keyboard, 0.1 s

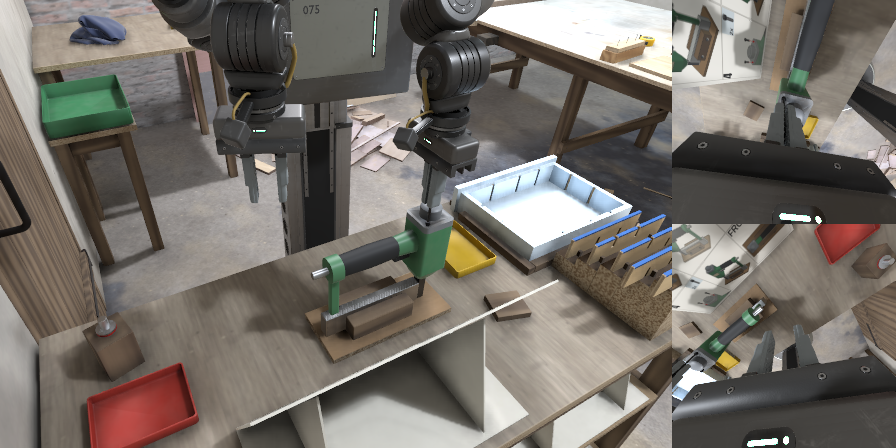R -93 359 533, 0 100 0, -100 0 -6, 28. L 156 417 606, 0 100 0, -48 0 88, 3. Base. Camera 687, 0 61 79, 100 -1 0

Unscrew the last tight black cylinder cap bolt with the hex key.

L> d1 q12 x3
